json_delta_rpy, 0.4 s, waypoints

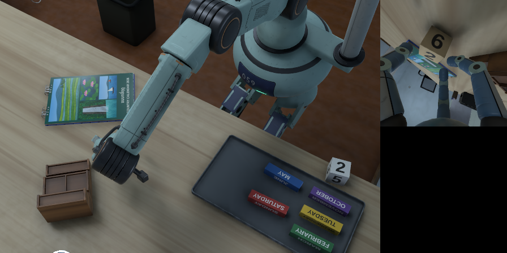R 565 -85 64, -29 -56 -77, 92 -40 -6, 48, tips 0 -65 147, 13 8 147, -14 8 147. Base. Camera 849 446 967, -43 -39 -82, -67 75 0

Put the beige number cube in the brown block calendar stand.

{"arm": {"position": {"x": -2.5, "y": -9.4, "z": -29.4}, "rotation": {"roll": 0.0, "pitch": 0.0, "yaw": -0.5}, "index": {"index_x": -0.1, "index_y": 0.7, "index_z": 0.1}, "middle": {"middle_x": 0.0, "middle_y": -0.1, "middle_z": 0.0}}, "base": {"forward": -0.2, "left": 0.0, "turn_left": 0.0}}
